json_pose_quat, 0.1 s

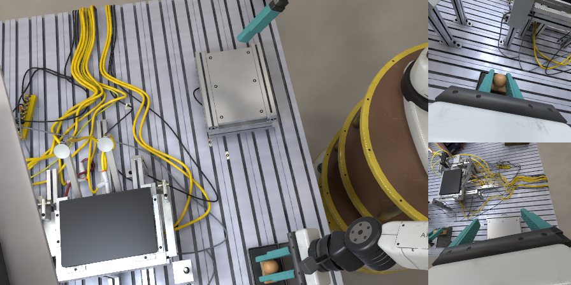R 610 -218 345, 57 8 -82, 14 -99 0, 109. L 618 249 65, 67 0 -74, 0 -100 1, 30. Camera 734 306 1037, -5 -35 -93, -99 16 -1
{"right": {"position": [0.610, -0.218, 0.345], "rotation": [0.020, -0.950, -0.068, -0.303], "gripper": 0.109}, "left": {"position": [0.618, 0.249, 0.065], "rotation": [0.003, 0.934, 0.002, 0.358], "gripper": 0.030}}

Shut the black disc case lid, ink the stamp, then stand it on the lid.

{"right": {"position": [0.610, -0.218, 0.346]}, "left": {"position": [0.618, 0.249, 0.076], "rotation": [0.002, 0.933, 0.002, 0.359], "gripper": 0.024}}
